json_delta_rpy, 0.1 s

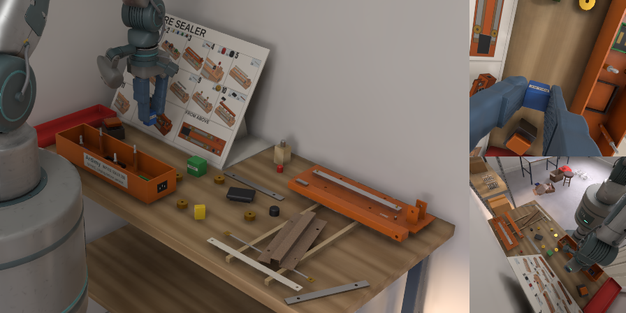R 507 248 112, 0 0 -100, -99 -13 0, 24. Base. Camera -418 -1144 895, 58 67 -47, 77 -64 4

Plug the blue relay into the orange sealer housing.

{"arm": {"position": {"x": -5.1, "y": 4.2, "z": 3.7}, "rotation": {"roll": 0.0, "pitch": 0.0, "yaw": -3.5}, "grip": 0.00}}
